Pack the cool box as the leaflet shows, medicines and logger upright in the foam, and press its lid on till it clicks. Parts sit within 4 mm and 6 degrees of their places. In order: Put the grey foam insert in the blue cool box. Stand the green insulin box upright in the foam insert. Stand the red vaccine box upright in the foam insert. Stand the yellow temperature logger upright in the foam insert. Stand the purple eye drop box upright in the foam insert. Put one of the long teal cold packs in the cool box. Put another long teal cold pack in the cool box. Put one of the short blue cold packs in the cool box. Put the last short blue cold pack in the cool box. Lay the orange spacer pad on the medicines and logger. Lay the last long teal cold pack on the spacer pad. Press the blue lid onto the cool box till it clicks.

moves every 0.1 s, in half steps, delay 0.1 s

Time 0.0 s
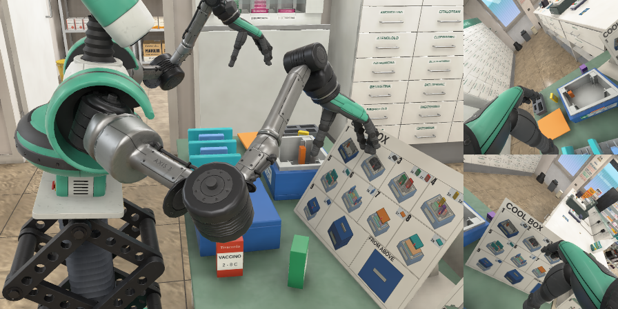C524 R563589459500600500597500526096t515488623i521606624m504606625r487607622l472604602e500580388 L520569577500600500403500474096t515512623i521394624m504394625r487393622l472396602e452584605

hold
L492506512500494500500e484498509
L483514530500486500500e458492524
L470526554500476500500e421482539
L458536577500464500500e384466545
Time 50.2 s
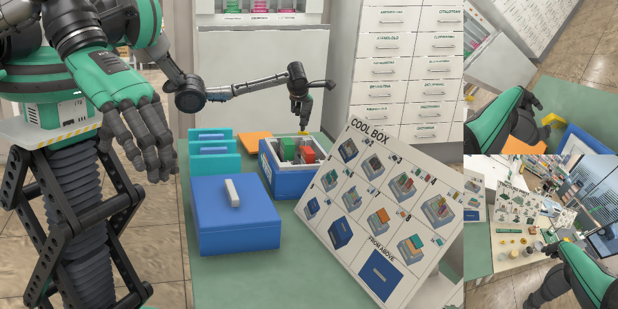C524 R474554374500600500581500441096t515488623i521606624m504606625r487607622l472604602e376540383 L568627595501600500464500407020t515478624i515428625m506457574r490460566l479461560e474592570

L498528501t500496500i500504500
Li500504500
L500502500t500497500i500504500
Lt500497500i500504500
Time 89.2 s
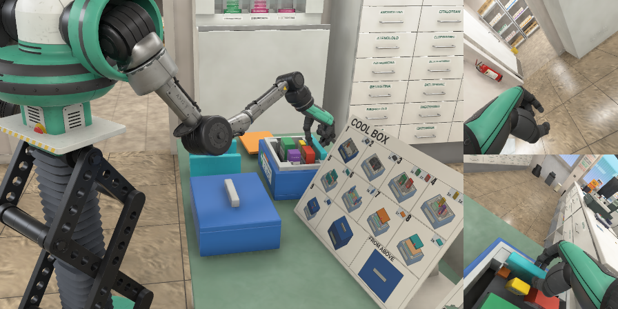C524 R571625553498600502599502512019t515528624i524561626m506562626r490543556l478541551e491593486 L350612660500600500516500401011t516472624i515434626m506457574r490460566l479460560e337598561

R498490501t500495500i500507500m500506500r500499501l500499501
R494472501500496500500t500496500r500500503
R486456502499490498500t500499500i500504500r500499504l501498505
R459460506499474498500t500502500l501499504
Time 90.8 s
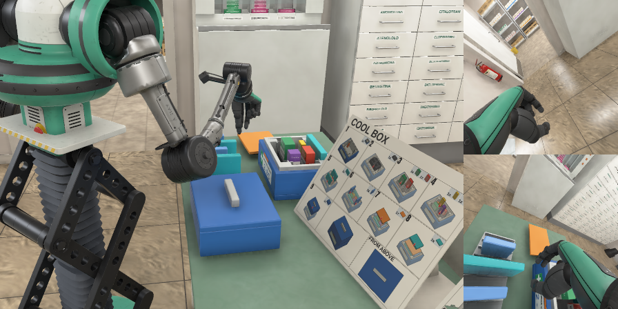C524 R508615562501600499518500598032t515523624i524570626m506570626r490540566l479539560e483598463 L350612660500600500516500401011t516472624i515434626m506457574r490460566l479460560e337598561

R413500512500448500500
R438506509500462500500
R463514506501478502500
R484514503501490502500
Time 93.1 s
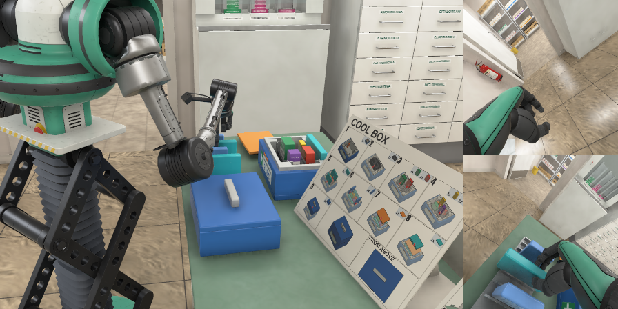C524 R493629564500600499488501599018t515528625i524560626m506561625r490540566l479539560e481598460 L350612660500600500516500401011t516472624i515434626m506457574r490460566l479460560e337598561

Rt501513497i499494498m500497498r500501499l500500499
Rt502525492i498489496m499492496r500500497l501500497
Rt503532488i497485494m499488494
Rt503530488i497484494r500500497l501500497
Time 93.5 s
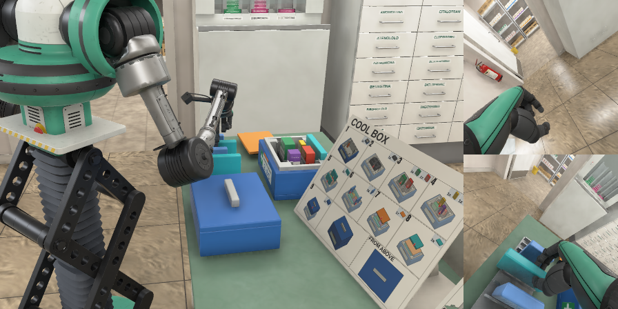C524 R493629564500600499488501599015t515530624i524560626m506560625r490540564l479539558e481598460 L350612660500600500516500401011t516472624i515434626m506457574r490460566l479460560e337598561

R500496500m499487493r500500497
R500476500i497483493r500500497l500500498
R500450500r500500497l500500498
R504418498500504500500
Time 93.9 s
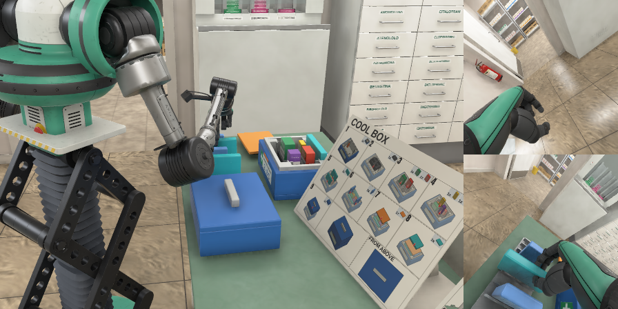C524 R493626564500600499488501599014t515531624i524560626m505560625r490540560l479539555e481598461 L350612660500600500516500401011t516472624i515434626m506457574r490460566l479460560e337598561

R511398495501512502500m500487494r500501498l500501498e516494521
R529404487503530503500
R545426479505546502500
R554454475505554502500r499501498l500501498
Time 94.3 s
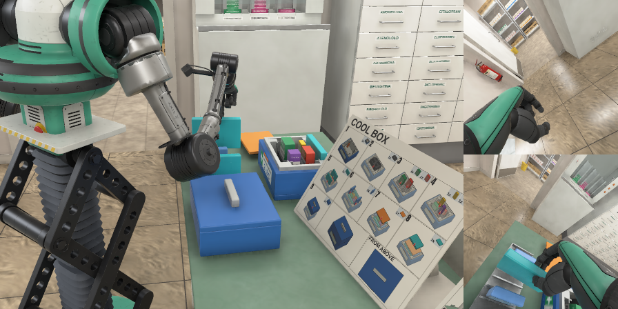C524 R499606561499600502508498600014t515531624i524560626m506560625r490540558l479540553e484597463 L350612660500600500516500401011t516472624i515434626m506457574r490460566l479460560e337597561

R556474474507558501500
R558488473507560501500
R558492473506558499500r500502499l500501499
R558494473505558497500
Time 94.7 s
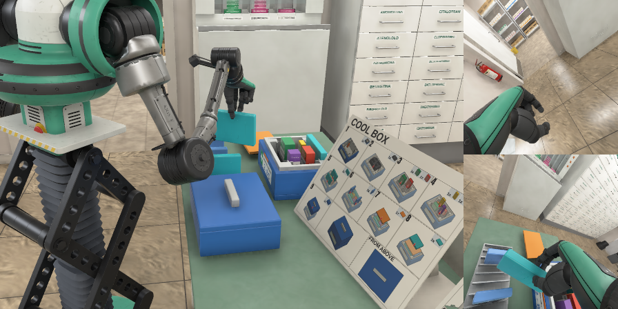C524 R510602557500600507543494590014t515531624i524560626m506560625r490541556l478541551e481598461 L351612660500600500516500401011t516472624i515434626m506457574r490460566l479460560e337597561

R556494474507560497500
R556494474507560497500
R556494474505560496500
R557496476504560494500
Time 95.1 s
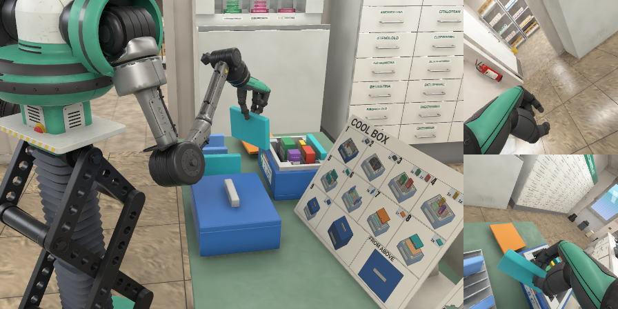C524 R522601551505599511577489563014t515531624i524560626m506560625r490543556l478542550e476600461 L350612660500600500516500401011t516472624i515434626m506457574r490460566l479460560e337597561

R558496478504558494500
R554494478504554494500
R547496478504550494500
R533502485502536495500
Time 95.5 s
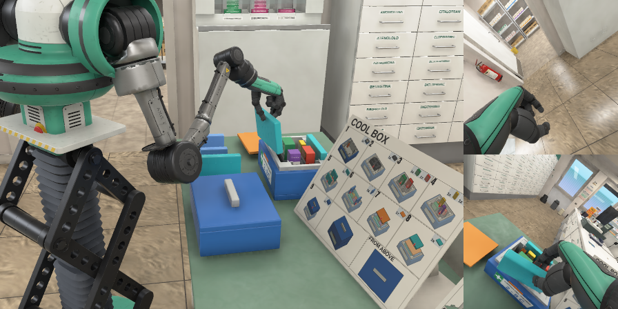C524 R534600546513599510595485527014t515531624i524560626m506560625r490543556l478542550e474601467 L351612660500600500516500401011t516472624i515434626m506457574r490460566l479460560e337597561

R521508493501522497500
R510506498499512498500
R504502498
hold
